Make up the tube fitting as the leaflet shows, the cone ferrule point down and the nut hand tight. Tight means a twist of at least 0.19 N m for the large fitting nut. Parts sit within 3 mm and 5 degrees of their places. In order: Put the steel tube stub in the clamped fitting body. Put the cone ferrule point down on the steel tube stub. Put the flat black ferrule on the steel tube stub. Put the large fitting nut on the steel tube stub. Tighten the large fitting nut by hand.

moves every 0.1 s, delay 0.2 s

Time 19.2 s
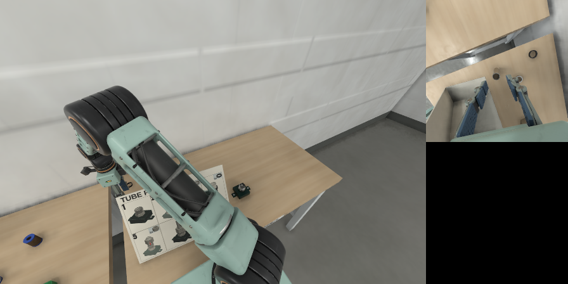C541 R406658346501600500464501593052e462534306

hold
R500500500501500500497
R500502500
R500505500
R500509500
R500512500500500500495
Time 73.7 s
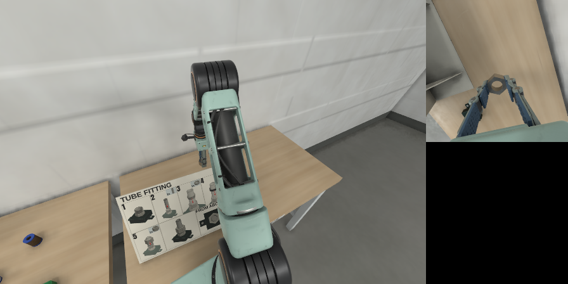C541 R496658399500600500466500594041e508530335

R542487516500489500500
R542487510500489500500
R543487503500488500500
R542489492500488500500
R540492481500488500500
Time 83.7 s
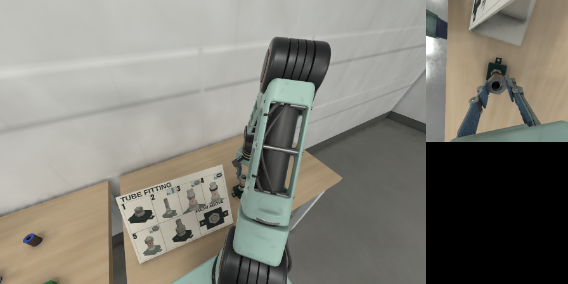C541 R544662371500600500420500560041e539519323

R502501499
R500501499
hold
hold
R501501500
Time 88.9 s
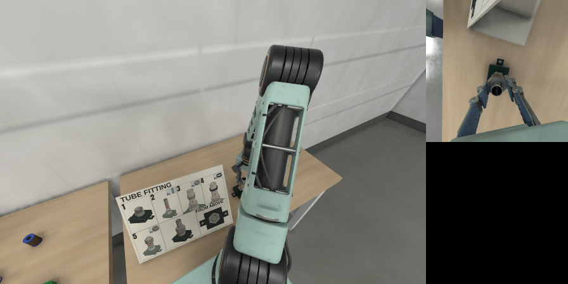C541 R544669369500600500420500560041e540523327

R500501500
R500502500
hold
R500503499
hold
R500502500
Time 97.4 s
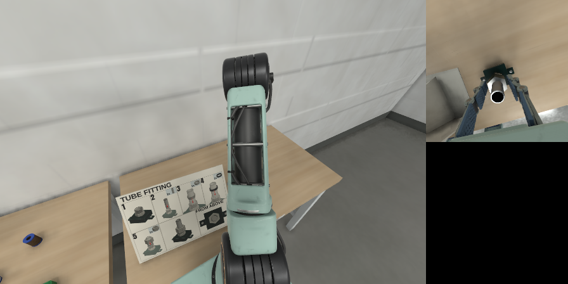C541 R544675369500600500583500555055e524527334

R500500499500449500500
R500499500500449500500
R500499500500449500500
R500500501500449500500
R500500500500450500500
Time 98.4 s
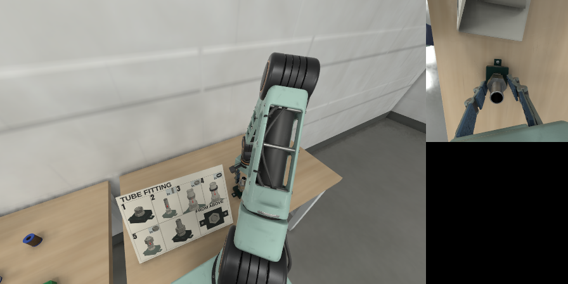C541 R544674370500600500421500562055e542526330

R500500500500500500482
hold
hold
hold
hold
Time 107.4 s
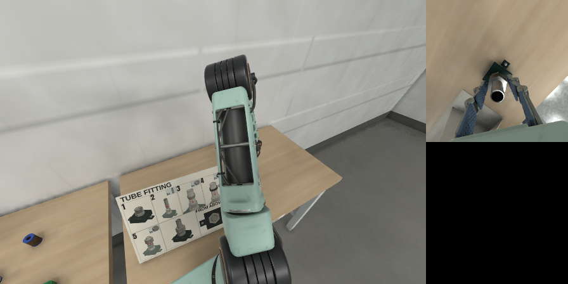C541 R544674369500600500599500488055e515529335

R500500500500449500500
R500499500500449500500
R500500501500448500500
R500500500500449500500e516499498
R500500500500450500500
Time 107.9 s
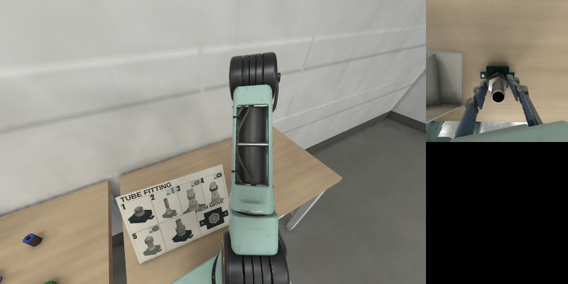C541 R544674370500600500557500582055e529526333

R500500499500450500500
R500500500500450500500
R500500500500450500500
R500500500500449500500
R500500500500453500500
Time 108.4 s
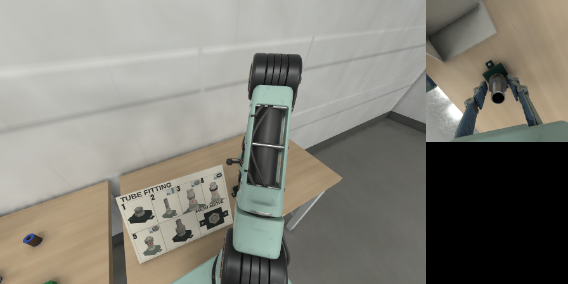C541 R544675370500600500463500593055e538526331

R500500500500471500500e507500498
R500500500500491500500
hold
R500500500500500500482
hold
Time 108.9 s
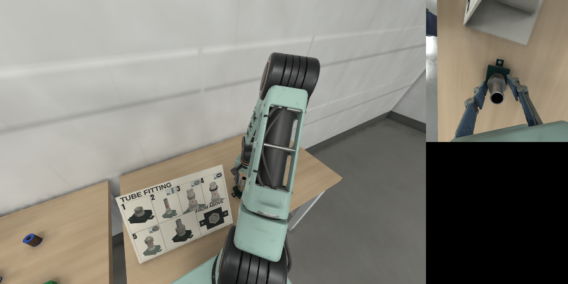C541 R544674370500600500420500560055e542526330

hold
hold
hold
hold
R500500500500522501500
R500500500500544501500
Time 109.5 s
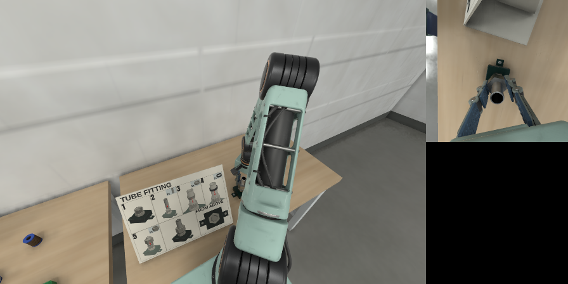C541 R544674370501600500420500560041e542526330

R500500500500551500500
R500500500500551500500
R500500499500551500500
R500500499500551500500
R500500499500551500500e478501504
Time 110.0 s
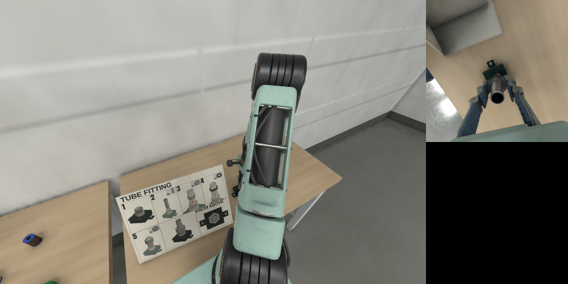C541 R544675370500600500489500599041e534526332

R500499499500551500500
R500500498499551500500
R500500498499551500500
R500500498499551500500
R500499498499550500500
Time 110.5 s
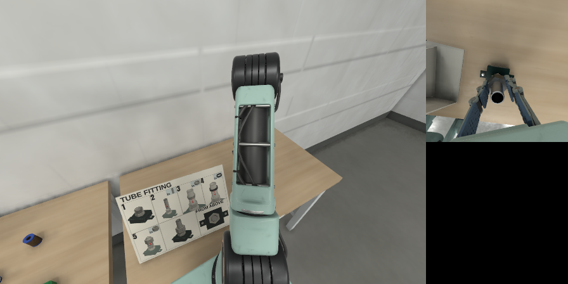C541 R544675370500600501570500571041e526527333

R499499498499551501500
R499499498499551501500
R499499498499551500500e476507504
R499499498499547500500
R499499498500529500500
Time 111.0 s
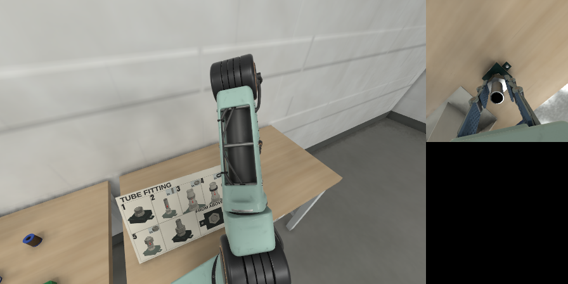C541 R544675370500600501596500472041e513530336

R498499498500510500500
hold
hold
R500500500500500500500
hold
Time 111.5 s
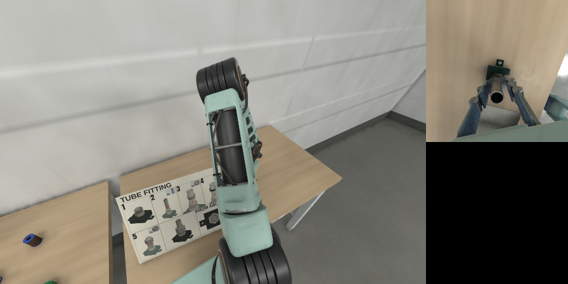C541 R544675370500600501580500440041e510531336

hold
hold
R500500500500499500515
hold
hold
hold
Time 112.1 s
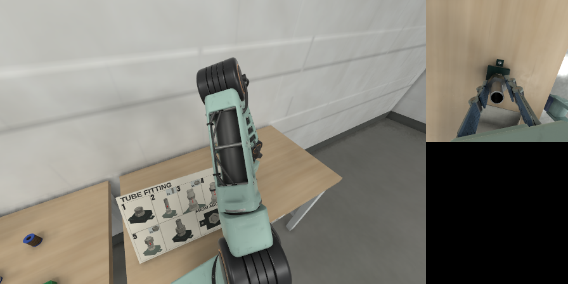C541 R544675370500600501580500440045e510531336

R499500499500492500500
R499500498499471501500
R499500498499455500500
R500500500500450500500
R499500500500449500500
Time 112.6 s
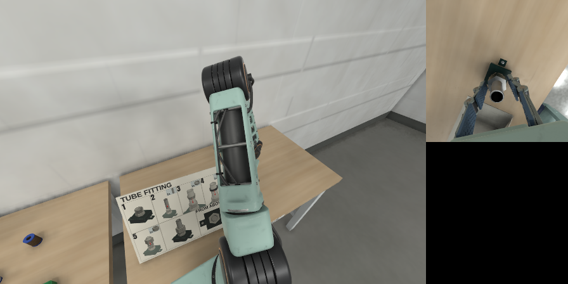C541 R544675369500600500597500474056e514530336

R500500500500449500500
R500500499500448500500
R500499500500449500500e517496496
R500499500500449500500
R500500500500449500500
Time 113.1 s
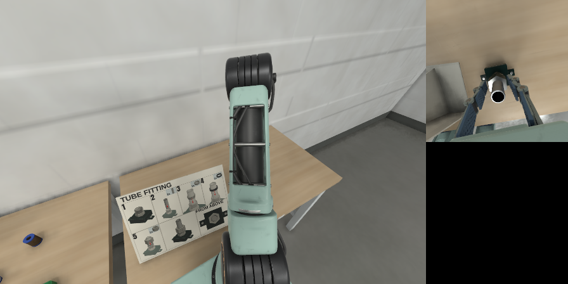C541 R544675369500600500575500566056e525527334

R501500500500449500500
R500500501500449500500
R500500501500449500500
R500500500500450500500e514500497
R500500500500449500500
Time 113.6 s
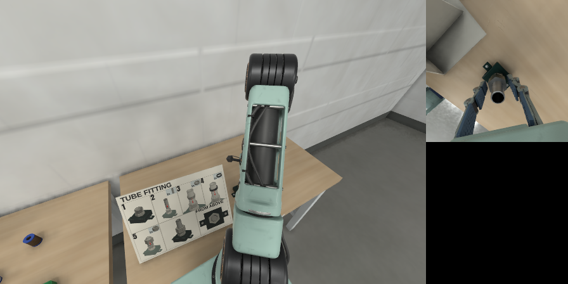C541 R544675370500600500486500599056e535526332

R500500500500448500500
R500500500500458500500
R500500500500478500500
hold
hold
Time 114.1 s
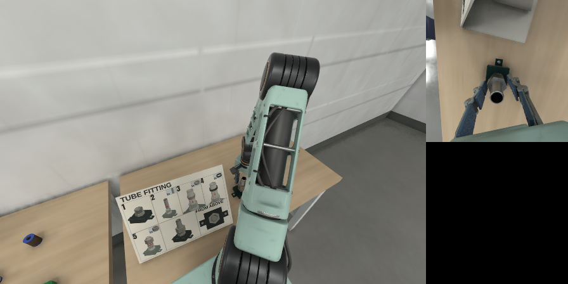C541 R544675370501600500420500560056e542526330

R500500499500501501481
hold
R500500500500500500500
hold
hold
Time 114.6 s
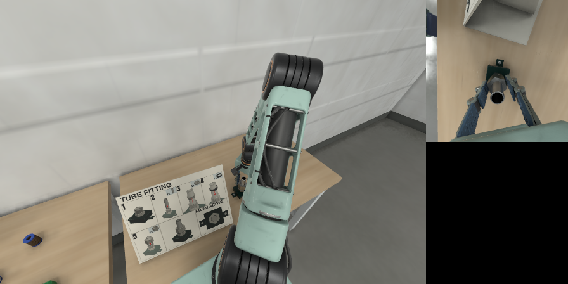C541 R544675370500600500420500560041e543526330

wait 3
R500500500500522500500
R500501500500544500500
R500500500500551500500
R500500500500551500500e479499505
R500500500500551500500
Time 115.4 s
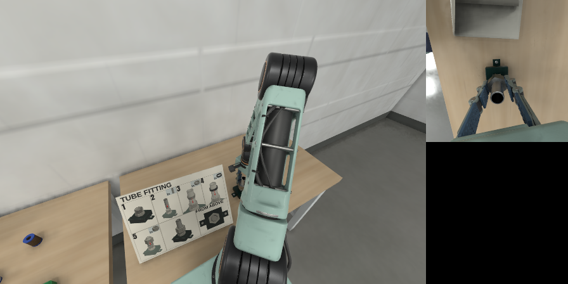C541 R544675370500600500452500587041e538526331

R500500500500551500500
R500500499500551500500
R500500499500551500500
R500500499500551500500
R500500499499551500500
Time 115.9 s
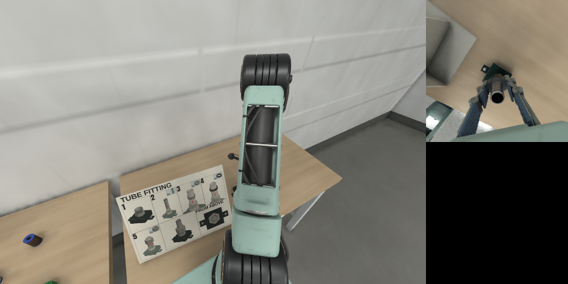C541 R544675370500600500537500593041e530527333

R500500498499551500500
R500500498500551500500e478505503
R500500498500551501500
R499500498499551501500
R499500498499551500500
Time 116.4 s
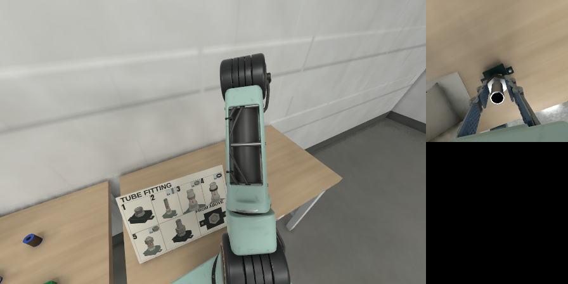C541 R544675370500600501599500511041e518528335

R499500498499547500500
R499500498499529501500
hold
hold
hold
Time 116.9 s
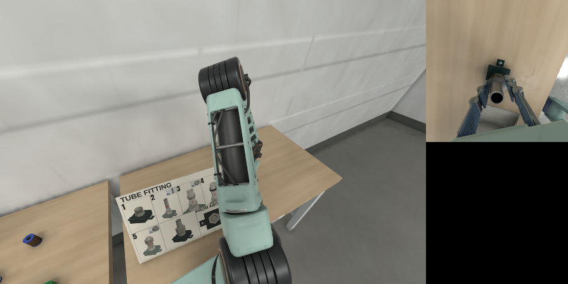C541 R544675370500600501580501440041e511531336

R498500498500499500515
hold
hold
hold
R500500500499488500500
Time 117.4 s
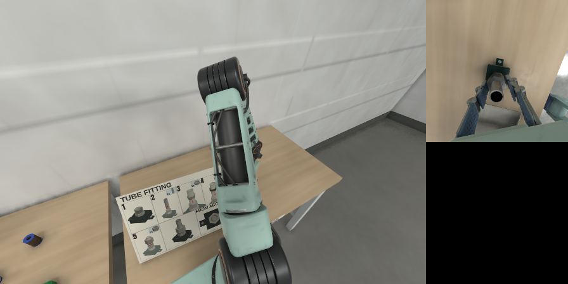C541 R544675370500600501580501440056e511531336

R500500500500467500500
R501500500500453500500e517494498
R501500499500449500500
R499499500500449500500
R500499500500449500500
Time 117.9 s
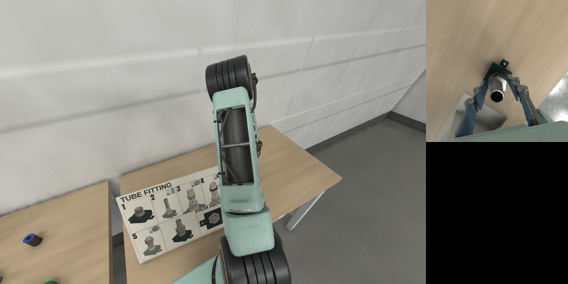C541 R544675369500600500599500488056e517529335

R500500500500450500500
R500500500500449500500
R500500501500449500500
R500500501500449500500e514499497
R500500500500449500500
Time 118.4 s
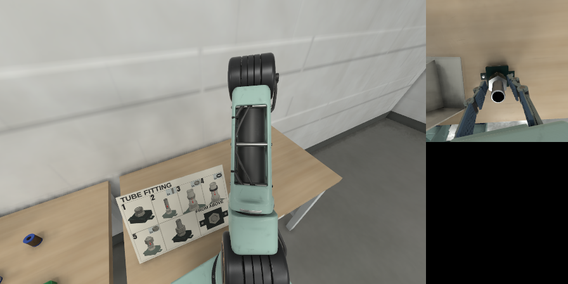C541 R544675369500600500565500576056e528527333

R499500500500449500500
R500500500500450500500
R500500500500449500500
R500500500500449500500
R500500500500450500500
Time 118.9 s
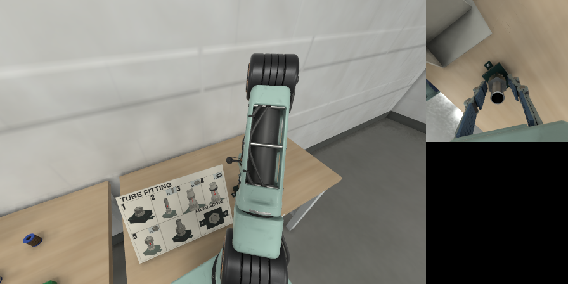C541 R544675370500600500482500598056e535526332

R500500500501461500500
R500500500500481500500
R500500499500496500500
hold
R500500500500501500481
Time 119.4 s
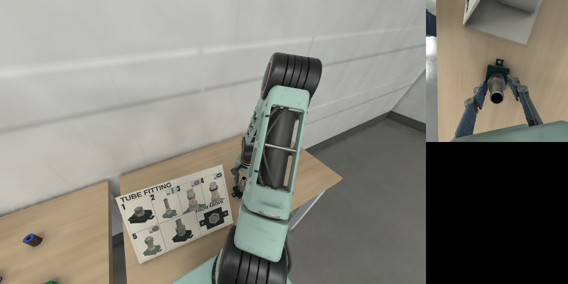C541 R544674370500600500419500559056e542526330

hold
R500500500
hold
hold
hold
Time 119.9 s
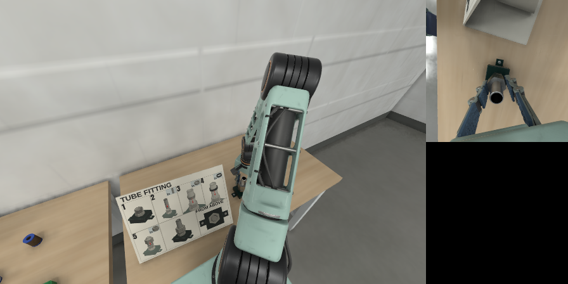C541 R544674370501600500420500560041e542526330

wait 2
R499500500500522501500
R500500500500544501500e484499504
R500500500500551500500
R499500499500551500500
R499500499500551500500
